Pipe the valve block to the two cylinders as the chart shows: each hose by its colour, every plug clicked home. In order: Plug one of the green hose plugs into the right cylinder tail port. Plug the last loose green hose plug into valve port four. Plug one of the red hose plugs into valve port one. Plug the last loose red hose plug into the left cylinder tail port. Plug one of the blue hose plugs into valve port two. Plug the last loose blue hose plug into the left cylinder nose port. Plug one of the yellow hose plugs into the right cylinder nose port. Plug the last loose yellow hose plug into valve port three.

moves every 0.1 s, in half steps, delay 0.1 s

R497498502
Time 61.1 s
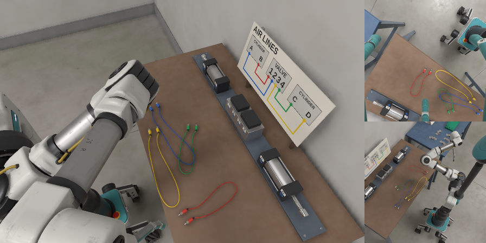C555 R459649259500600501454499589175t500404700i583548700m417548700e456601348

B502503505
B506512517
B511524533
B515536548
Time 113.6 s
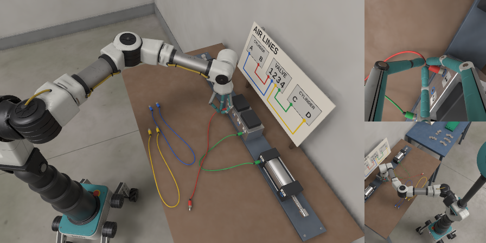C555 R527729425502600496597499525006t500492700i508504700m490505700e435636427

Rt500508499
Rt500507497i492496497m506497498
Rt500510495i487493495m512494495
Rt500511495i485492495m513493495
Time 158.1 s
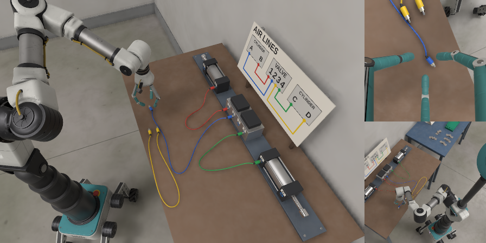C555 R443719431500600501422499563048t500470700i526515699m474515700e361603437

R500564512t500505500i496498500m504498500e527524515
R498576513499504498500i497498501m503498501e527546519
R499576514t500505500m504498500e521554520
R499566510t500503499i496498499m504497499
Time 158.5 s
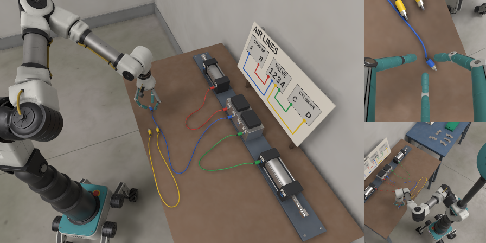C555 R443728433499600501423499563037t500475699i521512699m479512700e365605439

R498550504502502499500t500508498i490495497m510494497
R497530499t500501500i499500500m499500500
Ri502501501m497502501
hold
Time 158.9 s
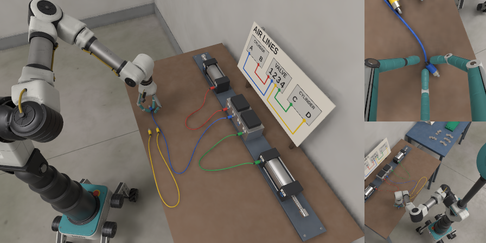C555 R443738435500600501423499564021t500482698i514508698m486508698e367612441

Rt500498501
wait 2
R499500498t500502500i499499500m501499500
Rt500506498i493496498m507496498
Rt500503500i499499500m502499500
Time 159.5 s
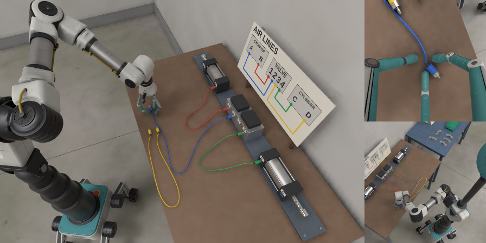C555 R444739434500600501424499564030t500478700i518510699m481511699e367612441

Rt500504500i497498500m503498500
Rt500503501i498499501m502499501
Rt500505500
Rt500505500i497498500m504498500
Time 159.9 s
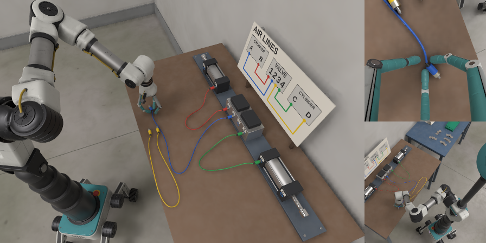C555 R444739435500600501424499564020t500484699i514508699m485508699e367612441

Rt500505500i496498500m504498500
Rt500505500m504498500
Rt500505500i496498500m500501500
Rt500505500i495498500
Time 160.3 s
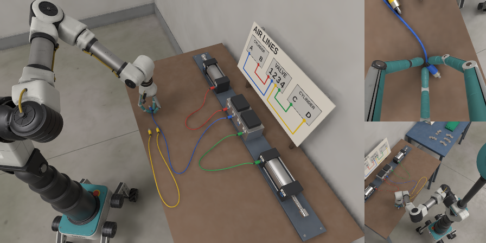C555 R444739435500600501424499564011t500490699i511506700m488506700e367612441

Rt500505500i495498500
Rt500501500i498500500m501499500
Rt500505498i493496497m508496498
Rt500509496i487493494m513492495
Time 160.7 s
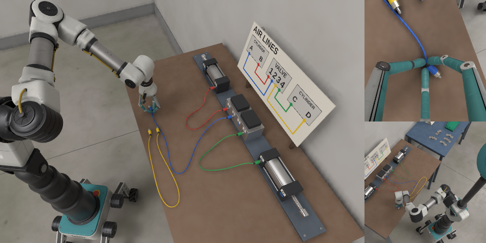C555 R444739434500600501424499564009t500494700i510506700m487507700e367612441

Rt500510496i487492494m513493495
Rt500507497i490493496m508497497
Rt500506498i492494497m505499499
hold
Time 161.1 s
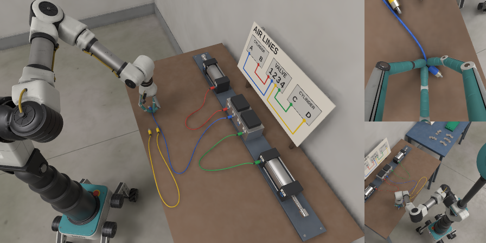C555 R444739435500600501424499564002t500496699i508506699m493502698e367612441

hold
R497478499
R499458498500502500500
R508432507501510502500
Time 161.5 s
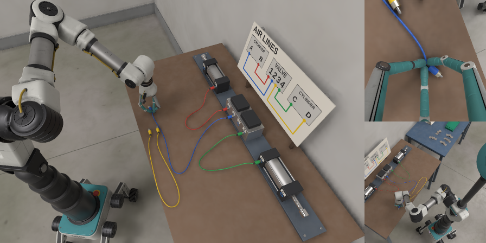C555 R444738434500600501424499564002t500496699i508506699m492503698e367612441

R520420519501524502500
R542432545501550506500
R562452568502572508500
R578474584503588510500
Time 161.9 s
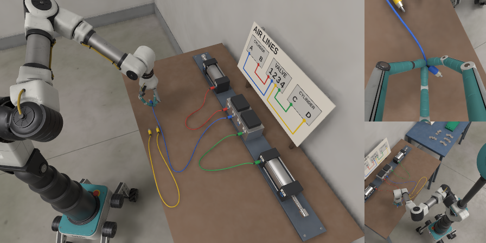C555 R446727438499600502432498573002t500496699i508506699m492502698e368606439

R586486589504596511500i491494497m506498498e595522508
R584490590506600510500t500507497i490493496m507498497e595524505
R580488592509600508500t500508497i488492496m508497497
R576486592510600506500i488492495m509497497
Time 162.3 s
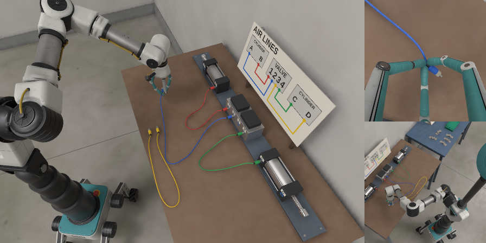C555 R459724453495600505477494597002t500496699i508506699m492502698e382608441

R575486591510600506500
R576490592511602503500
R579494590513602502500
R579496590513602499500
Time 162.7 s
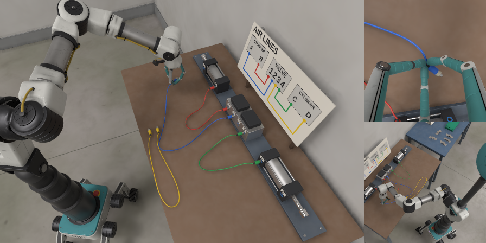C555 R472723469496599512533490594002t500496699i508505699m493502698e392613441

R579496586513598499500
R580502579512588498500
R580512572510574497500
R572520553508550498500
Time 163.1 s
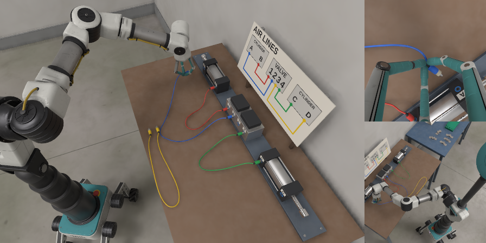C555 R486723485505598518577485562002t500496699i508505699m493502698e400620441

R559524535506528499500t500508497
R538516518
hold
hold
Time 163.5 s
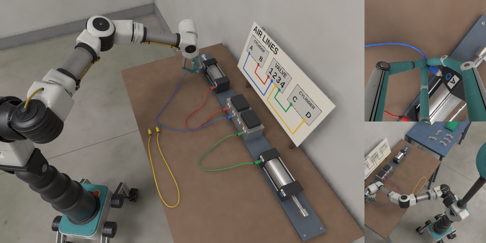C555 R497727492509598519589483543001t500496699i508505699m494502698e410628439

hold
R496496498501500497500
hold
hold
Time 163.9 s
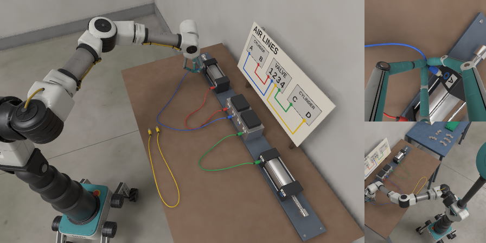C555 R498727493510598520589483542001t500496699i508505699m494502698e410629439

hold
R503500501499496505500t500510496i485491494m510496496
R506502503498492508500
R515504505497490511500
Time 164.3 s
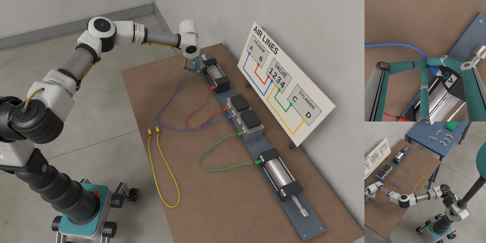C555 R498727493510598520589482543001t500496699i508505699m494501698e411629439

R517504506498488508500
R519500505499492505500m510497496
R521498504
R521494504501498502500
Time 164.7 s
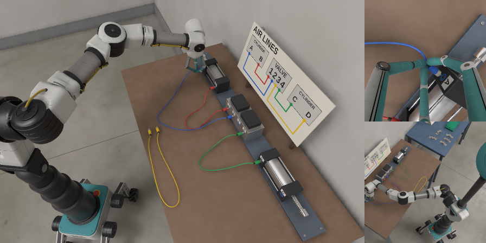C555 R500729494504598518587488548000t500496699i508505699m494500697e420633436

R522494501t500511496
R526496501
R528496500
R525496499
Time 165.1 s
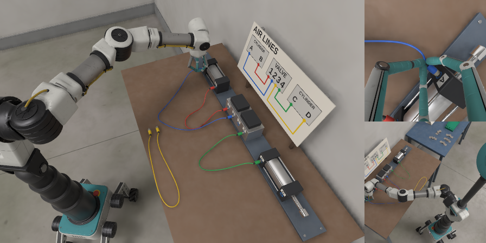C555 R503728496502598518586489549001t500493700i508503700m495498697e426635432

R515496498
R503498498
R491500496
R484502496
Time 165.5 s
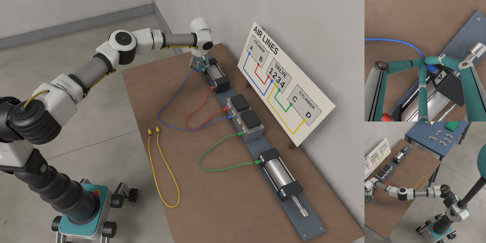C555 R504728496502598518586490549002t500492700i508501699m495496696e429637430

R478500494
hold
R486498496
hold
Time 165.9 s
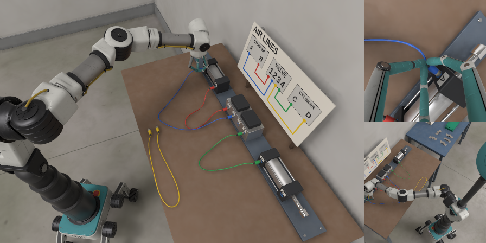C555 R503729495503598519587489549000t500496699i508505699m496500697e424635433

Ri485490494
hold
hold
Rt500507496i487491495m507499498
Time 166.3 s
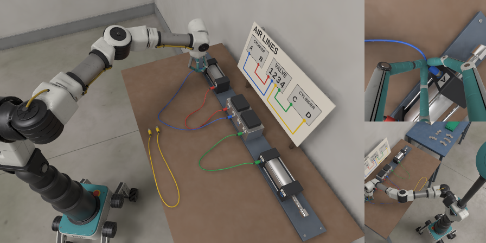C555 R503729495503598519587488549000t500497699i508506699m495500697e423634434

R492496498t500503498i492494497m503501500
R492492498t500491500i502500500m494506502
R492484498t500492501i501498500m496505503
R484464496t500486502i506501500m491508503
R476444486500496500500t500495501i504500500m496504502
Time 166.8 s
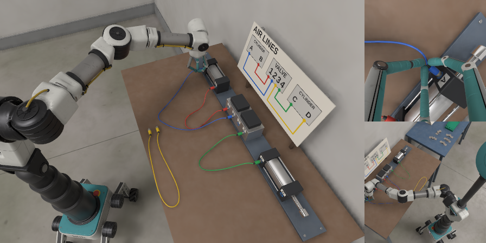C555 R502728495503598518587489549008t500490699i509507700m491504698e423634434

R460434458497482499500t500493500i507504500m493504500
R446438425496466500500t500499500i502501500m499500500e451424514
R433462395493446500500t500494500i506503500m495503499
R426486374493432500500t500490500i509505500m492505500
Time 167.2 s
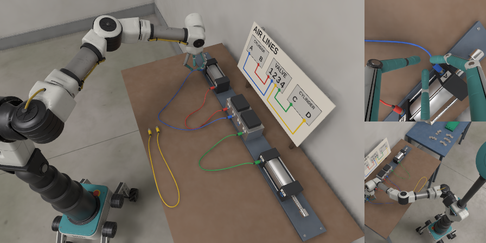C555 R497719490502598518582489556023t500482700i515509700m485509700e415624437

R428506362490422499500t500490500i509505500m491505500
R432512357489420497500t500500499i500501500m499500500
R432514357489418497500t500499500i501501500m498501500
R429514356491418496500t500497500i502502500m497502500e465464499
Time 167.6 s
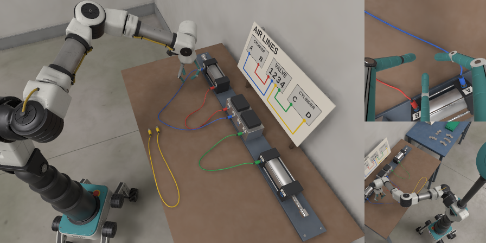C555 R486719468497599514554490584040t500473700i523513700m477513700e404613438

R425514356491418496500i504502500e463458496
R423514353493418495500t500499500i501501500m499501500
R423510353492418493500t500498500i502501500m499501500
R424506355493418492500
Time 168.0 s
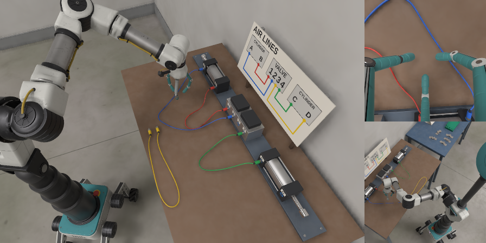C555 R475721444495600508511493599046t500471700i525515700m474515700e397605438

R422506356493420492500
R420510357496420493500
R425520365496426493500
R436528380496434493500
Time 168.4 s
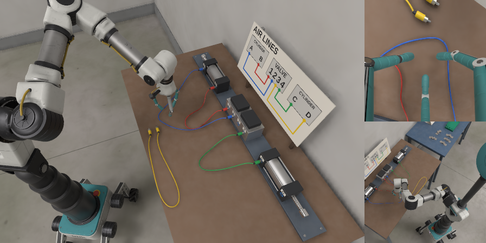C555 R465723423497600504471496596048t500469700i526515700m474515700e390599437

R451530406497448495500e506516506
R465526430497462495500e510518506
R479516459
R490508478499490498500
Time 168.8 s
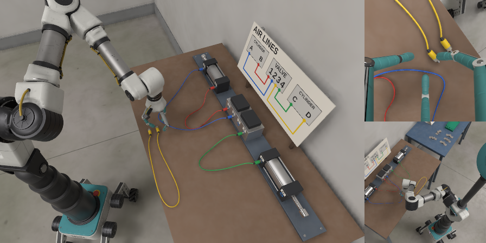C555 R455728403500600502437498578049t500469700i527515700m474515700e389599437

hold
hold
hold
hold
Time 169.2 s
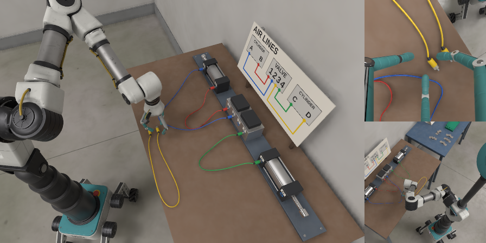C555 R454729401500600501434499575049t500469700i526515700m474515700e389600437

R494516501500502500500t500505500i495497500m505497500
R491532501500504500500
R489548501500506500500t500505500i495497500m505497500
R494548501t500505500i496497500m504497500
R496536500t500505499i494497498m506496498
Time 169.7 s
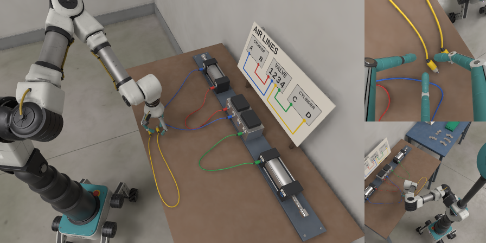C555 R453734401500600501435499576038t500474700i522513700m479513700e390604439

R497518499t500502500i498499500m502499500
Rt500501500
hold
Rm499500500
